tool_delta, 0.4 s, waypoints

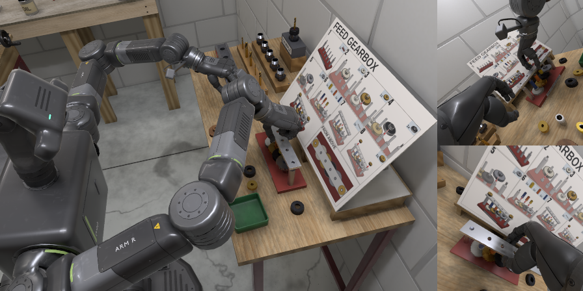R 104 669 619, 0 100 3, 98 -1 19, 26, tips 14 26 124, 23 66 126, 7 67 125, -10 43 56, -22 42 51. L -17 640 780, 43 89 -16, -84 46 30, 27, tips 15 -25 125, 24 -68 126, 7 -68 125, -10 -41 66, -21 -39 60. Base. Camera 782, -8 74 66, 99 10 0

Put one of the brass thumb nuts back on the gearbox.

R500500504500500500485t503524492i498486496m499491497r500500500l500500500 L500500500500500500501t500499500i500500500m500500500r500501500l500500500 B500500500
